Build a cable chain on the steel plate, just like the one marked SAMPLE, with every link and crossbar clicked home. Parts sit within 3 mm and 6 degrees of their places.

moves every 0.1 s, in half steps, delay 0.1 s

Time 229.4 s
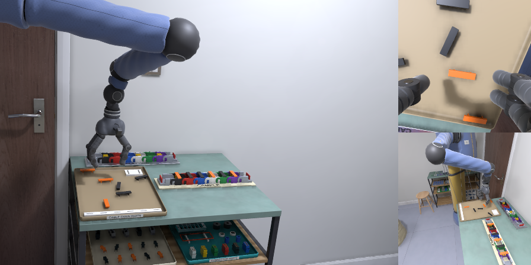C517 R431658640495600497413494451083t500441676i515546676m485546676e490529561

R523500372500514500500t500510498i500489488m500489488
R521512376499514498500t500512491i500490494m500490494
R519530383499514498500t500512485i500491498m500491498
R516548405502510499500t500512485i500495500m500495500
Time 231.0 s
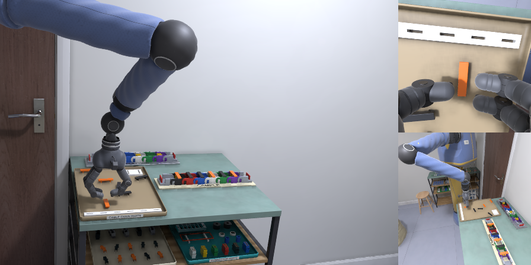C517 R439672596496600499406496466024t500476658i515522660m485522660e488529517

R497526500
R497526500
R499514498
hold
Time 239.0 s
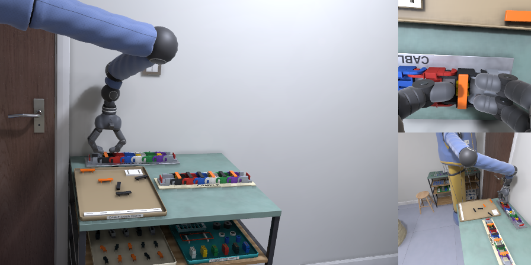C517 R419669693496600501405497470023t500476658i515522660m485523660e473540610

R542498397498510501500t500500501
R544498383498510501500e543492394
R545498378497512500500e541486388
R546496379497512500500e537484384
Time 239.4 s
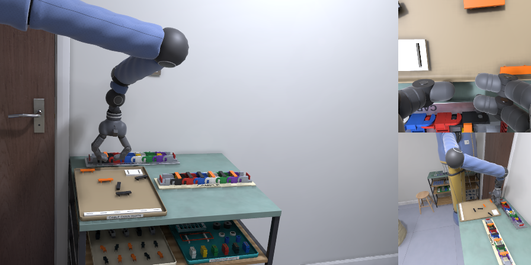C517 R429669671496600501403496477024t500476659i515522660m485523660e482539590

R545494380498512501500
R543496384498510501500
R540500391497510500500
R529504413497508500500
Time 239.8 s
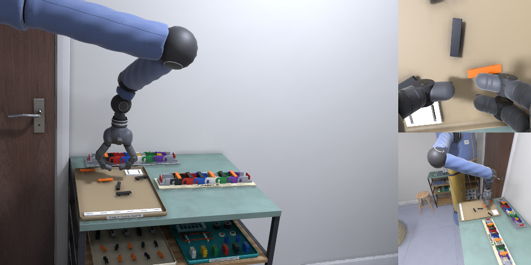C517 R438668647496600501401496485024t500476659i515522660m485523660e489535565

R520508437498506501500
R512512466500504500500
R505514484
hold
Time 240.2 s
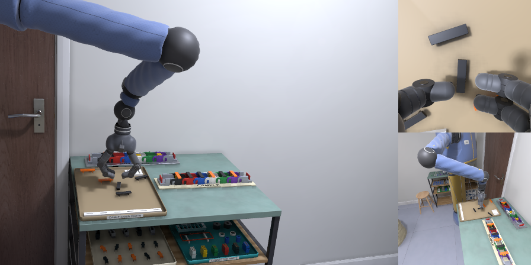C517 R443671635495600500401496489024t500476659i515522660m485523660e490535550

R497502500
hold
hold
R499508498
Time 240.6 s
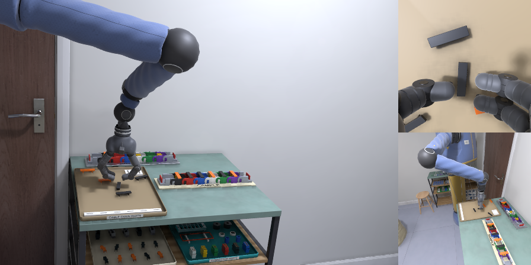C517 R443672635496600500401496489024t500476659i515522660m485523660e490536550

R502520499e498508504
R500528500e497510510
R501524502
R497516500
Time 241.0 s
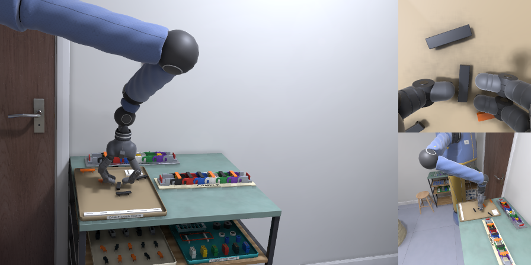C517 R443677635496600500401496489024t500476659i515522660m485523660e490537551

hold
hold
hold
hold
Rt500504500i500496500m500496500
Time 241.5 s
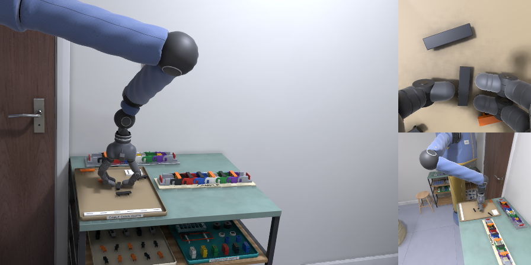C517 R443678635496600500401496489024t500476659i515522660m485523660e490538551

Rt500505500i500495500m500495500
Rt500505500i500495500m500495500
Rt500504500i500495500m500495500
Rt500503500i500495500m500495500
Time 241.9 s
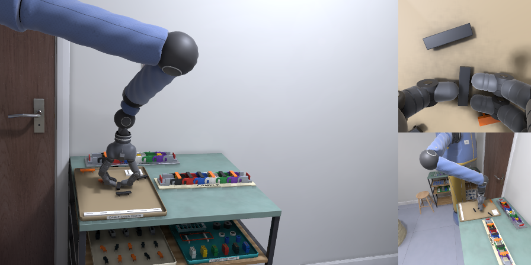C517 R443678635496600500401496489014t500481659i515517660m485518660e490538551

Rt500503500i500495500m500495500
Rt500504500i500495500m500495500
Rt500504500i500495500m500495500
R497496500t500500499i500499499m500499499
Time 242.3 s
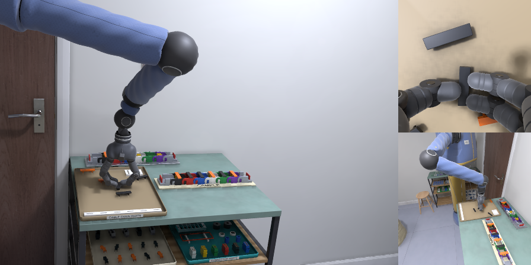C517 R443678635496600500401496489007t500484660i515513661m485513661e490538551

R499492498t500502497i500498498m500498498
R500486500t500504496i500497497m500497497
R498474501t500505497i500496498
R497464500t500506497m500496498
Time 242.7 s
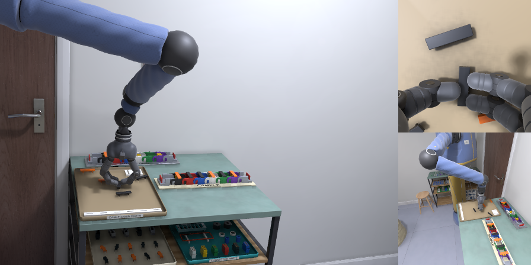C517 R444677635496600500401496489007t500483659i515513660m485513660e490537551

R496452508500498500500
R495448519
R488460544500496500500
R482480572497494500500e496498574
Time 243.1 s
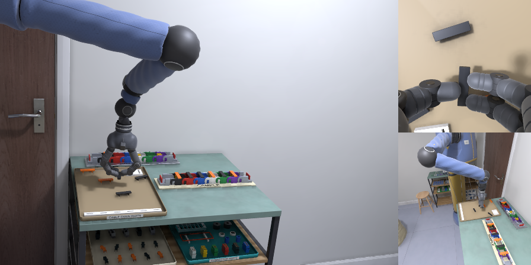C517 R443667638495600501401496488007t500484659i515513660m485513660e491534550

R476492604497490500500e488504610
R471496627499488498500e480508626
R472496637500488500500e473510626
R470496639502488499500e466510627
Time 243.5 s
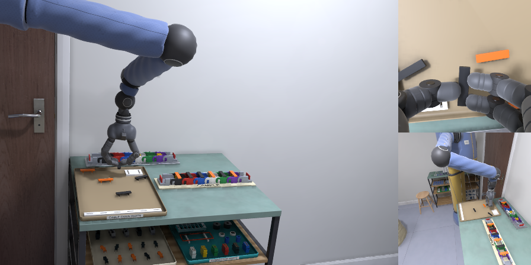C517 R439666660495600499402495481007t500484659i515513660m485513660e488534571

R470494636502488499500
R470494631502488499500
R473494619502490499500
R475498599502490499500
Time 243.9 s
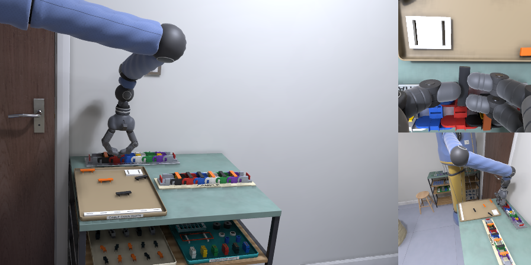C517 R433666689495600499404495473007t500484659i515513660m485513660e480536597

R481506570
R486512541502496499500
R492508516
R495502504
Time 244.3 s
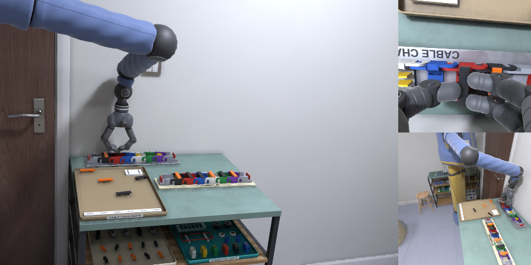C517 R430668702495600498405495469007t500484659i515513660m485513660e473538612

R496498498
hold
hold
hold
R493502500512502503500
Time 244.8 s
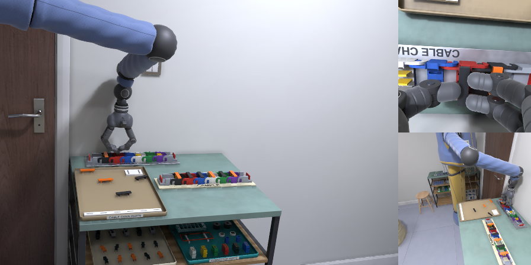C517 R430668702495600499405495468007t500484659i515513660m485513660e472538612

R491506502522502506500e526512445
R495508496518502504500
R496506501
R497504502503500500500
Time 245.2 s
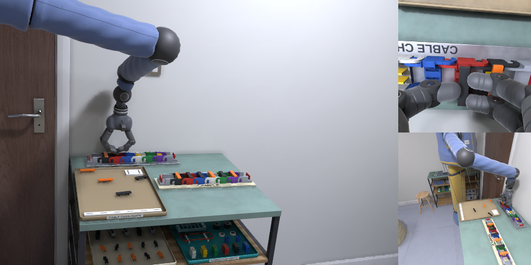C517 R429670703493599509405496469007t500484659i515513660m485513660e476540606

hold
R498498497
hold
R498500497493500498500
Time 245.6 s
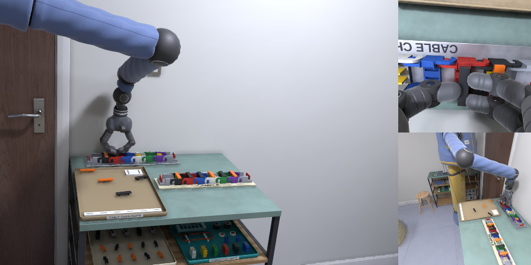C517 R429671703493599510405496469007t500484659i515513660m485513660e476541605

R497502502486500495500
R495502506485500494500
R493502508489500496500
R494504505
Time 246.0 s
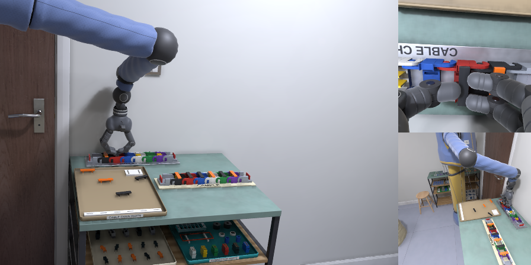C517 R429672703495600503405496469007t500484659i515513660m485513660e473540611

R496506501
R497508500
R496510501
R496510501
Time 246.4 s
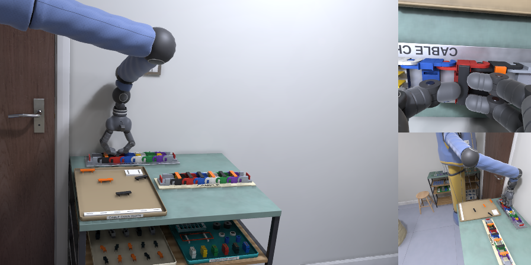C517 R429672703496600501405496469007t500483659i515512660m485512660e472541613

R496512501
hold
hold
hold
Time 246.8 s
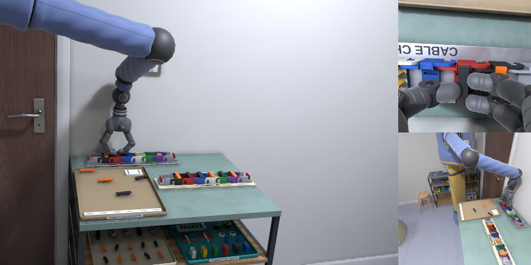C517 R429673703496600501405496469007t500483658i515512659m485513659e471541613

R496506501t500503499i500498500m500498500
R496500501t500500501i500499500m500499500
R496498501t500498500i500501500m500502500
R496496501t500497500i500503500m500503500
R497492500t500496500i500505500m500505500
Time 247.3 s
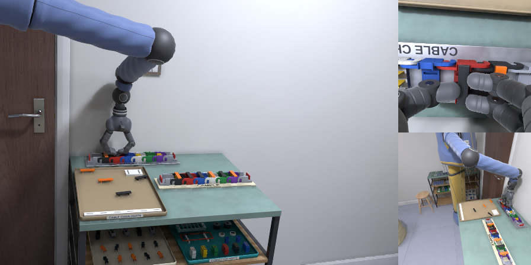C517 R428673703496600501405496469008t500483659i515512659m485513660e471541613

R498486497t500493501i500509500m500508500
R500480487500506500500t500495500
R503476475500512500500t500498500
R511482452500522500500
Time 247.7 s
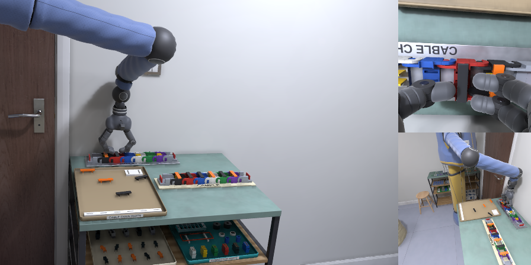C517 R428671703496600501405496471022t500476659i515520659m485520659e472540612

R517488427497534500500
R524494403498546501500e539502412
R528494388500556500500
R531498376498560501500
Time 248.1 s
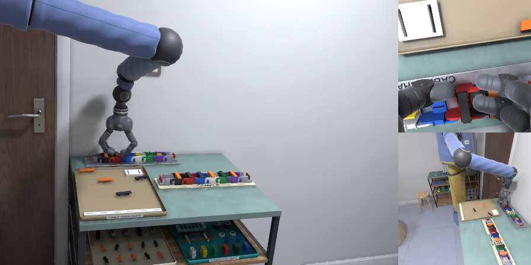C517 R432668689496600501400496494023t500476659i515522660m485522660e479539598

R531498373498560501500i500500501m500501501
R533498372498560501500
R533500372498562501500e526494367
R533502372498562501500e521490366
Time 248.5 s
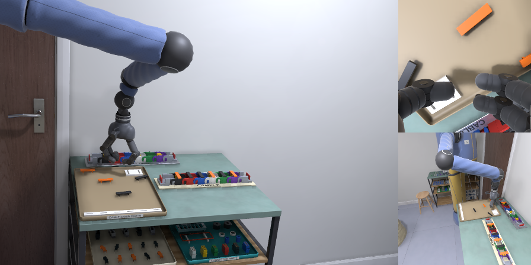C517 R439668663497600503407496537024t500476659i515522660m485522660e487540571

R533500375498560501500e514488366
R531500379498558501500e507486371
R529498387498554501500
R522502407498544501500
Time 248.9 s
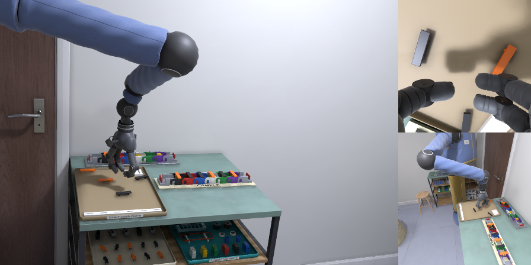C517 R447668636498600504432496573024t500476659i515522660m485522660e490537544

R515504431500532500500
R507512460500520500500
R503516480
R501510494500502500500
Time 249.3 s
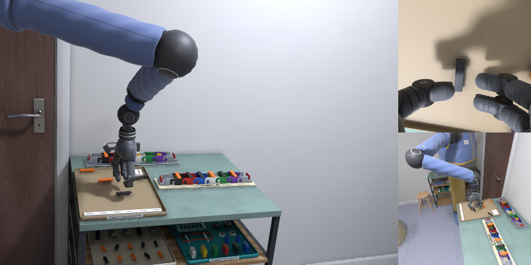C517 R451670621498600504453495588024t500476659i515522660m485522660e489536528

hold
R497498500
hold
R496500498
R498510497
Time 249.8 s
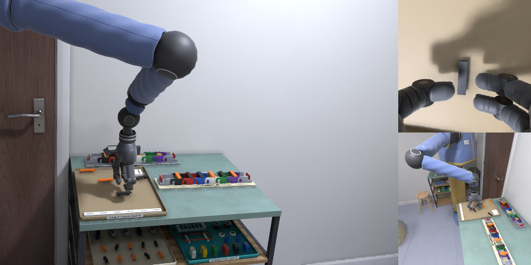C517 R451672620498600504454495589024t500476659i515522660m485522660e489536527

R498522497500502500500
R496526498
R496524498
R496514498
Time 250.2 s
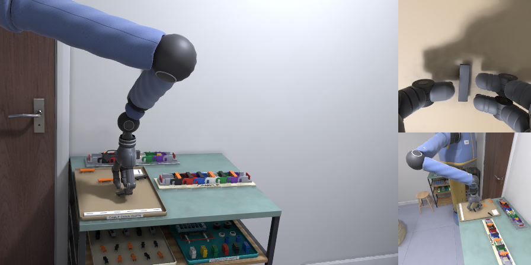C517 R451677620498600504454495589024t500476659i515522660m485522660e489538528

hold
hold
hold
Rt500505500i500495500m500495500
hold
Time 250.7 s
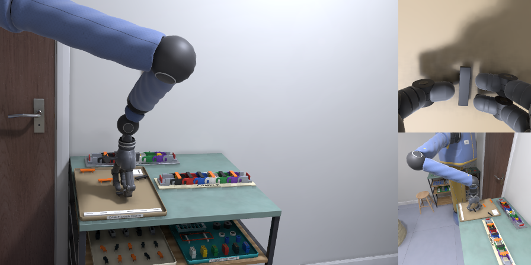C517 R451678620498600504454495589023t500476659i515522660m485522660e489539528

Rt500505500i500494500m500494500
Rt500503500i500494500m500494500
Rt500503500i500494500m500494500
Rt500503500i500494500m500494500
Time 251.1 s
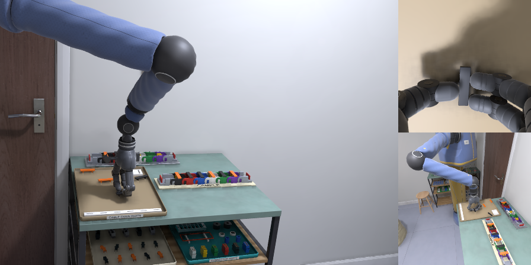C517 R451678620498600504454495589010t500482659i515515661m485515661e489539528

Rt500504500i500494500m500494500
R497498500t500500499i500499499m500499499
Rt500502498i500498498m500498498
Rt500504496i500497497m500497497
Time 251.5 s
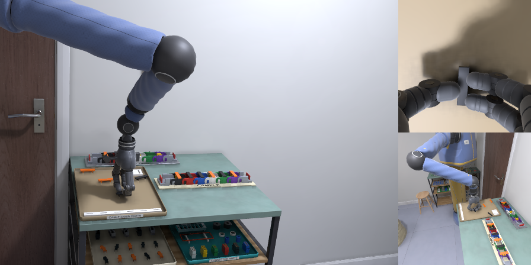C517 R451678620498600504454495589006t500483659i515512661m485512661e489539528

Rt500505497i500496498
hold
R497494500t500506497i500495498m500496498
R497488500
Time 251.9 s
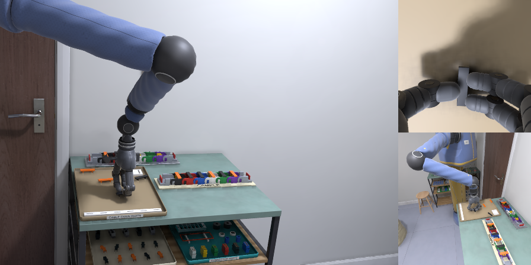C517 R451678620498600504454495589007t500483659i515512660m485512660e488539528

R497480500
R497474500
R498462501500498500500e504478495
R498450504
